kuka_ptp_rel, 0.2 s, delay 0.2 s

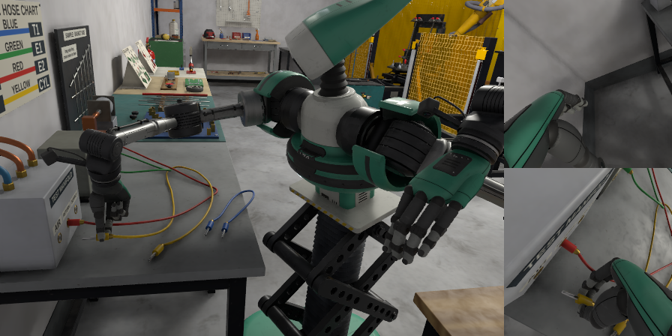R joints 93 18 -77 64 69 -109 155, 621 -108 53, 17 33 -93, -34 -86 -37, 10, tips 14 31 124, 23 56 126, 7 58 125, -10 43 56, -22 42 51. L joints 135 132 -73 143 102 -96 12, 261 402 232, 0 0 -100, -100 0 0, 96, tips 15 12 123, 21 -106 124, 4 -106 125, -13 -107 122, -28 -104 102. Torso joints 176. Base. Camera 733 667 520, -50 -78 -38, -85 52 5

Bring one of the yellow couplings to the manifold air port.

R: PTP_REL {A1 0.07, A2 -0.07, A3 0.01, A4 -0.10, A5 0.01, A6 -0.03, A7 -0.04}
R: GRIP(0.0)
